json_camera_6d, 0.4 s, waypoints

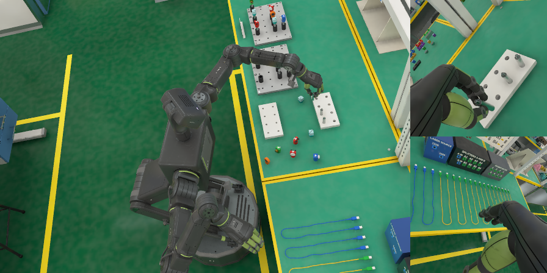R 141 347 1460, 19 53 83, 86 31 -40, 96, tips 15 -12 123, 21 106 124, 4 106 125, -13 107 122, -28 104 102. L 521 -206 2008, 19 53 83, -94 -14 31, 5, tips 15 -37 124, 23 -57 125, 6 -57 125, -10 -42 58, -22 -41 52. Camera 1750, -19 -53 -83
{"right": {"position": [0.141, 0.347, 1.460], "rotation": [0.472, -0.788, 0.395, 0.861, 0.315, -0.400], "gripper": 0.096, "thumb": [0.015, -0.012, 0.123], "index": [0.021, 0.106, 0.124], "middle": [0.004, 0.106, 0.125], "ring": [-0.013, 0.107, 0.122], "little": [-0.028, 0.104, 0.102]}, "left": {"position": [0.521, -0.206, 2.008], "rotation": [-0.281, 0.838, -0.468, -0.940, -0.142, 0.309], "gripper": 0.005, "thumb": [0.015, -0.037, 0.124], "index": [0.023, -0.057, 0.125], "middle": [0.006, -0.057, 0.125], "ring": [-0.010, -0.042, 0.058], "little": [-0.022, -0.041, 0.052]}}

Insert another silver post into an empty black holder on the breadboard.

{"right": {"position": [0.141, 0.347, 1.460], "rotation": [0.472, -0.788, 0.395, 0.861, 0.314, -0.400], "gripper": 0.096, "thumb": [0.015, -0.012, 0.123], "index": [0.021, 0.106, 0.124], "middle": [0.004, 0.106, 0.125], "ring": [-0.013, 0.107, 0.122], "little": [-0.028, 0.104, 0.102]}, "left": {"position": [0.404, -0.273, 2.066], "rotation": [-0.284, 0.836, -0.469, -0.941, -0.148, 0.304], "gripper": 0.000, "thumb": [0.016, -0.043, 0.122], "index": [0.023, -0.054, 0.124], "middle": [0.006, -0.054, 0.124], "ring": [-0.010, -0.042, 0.057], "little": [-0.022, -0.041, 0.052]}}
